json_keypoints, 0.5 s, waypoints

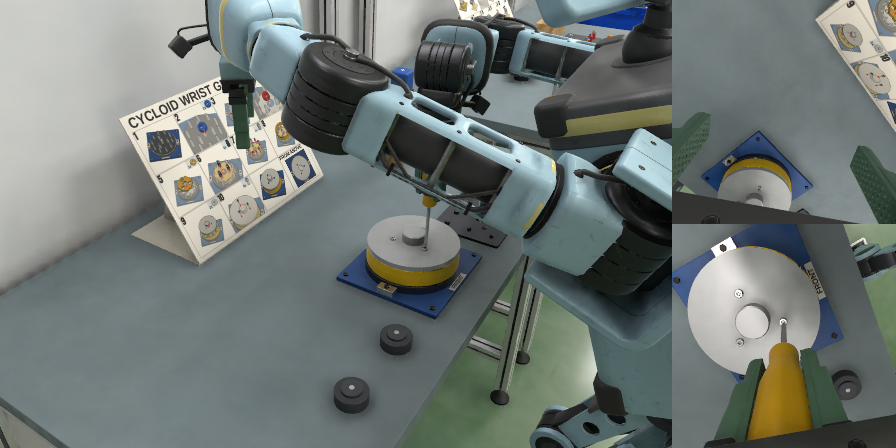R 356 39 192, 0 0 -100, -97 23 0, 27. L 618 188 301, 0 0 -100, 60 -80 0, 110. Base. Camera 12 855 688, 46 -70 -54, -84 -54 0
{"right": {"points": [356.0, 39.3, 312.4, 379.1, 33.7, 192.4, 333.6, 44.7, 192.3]}, "left": {"points": [618.2, 188.4, 421.3, 657.0, 136.0, 301.5, 579.5, 239.8, 301.0]}, "base": [0.0, 0.0, 0.000]}

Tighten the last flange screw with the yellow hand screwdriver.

{"right": {"points": [354.8, 38.7, 312.6, 362.8, 45.4, 192.6, 347.6, 31.9, 192.6]}, "left": {"points": [618.3, 188.6, 421.0, 657.1, 136.2, 301.2, 579.5, 240.0, 300.8]}, "base": [-0.2, -0.1, 0.000]}
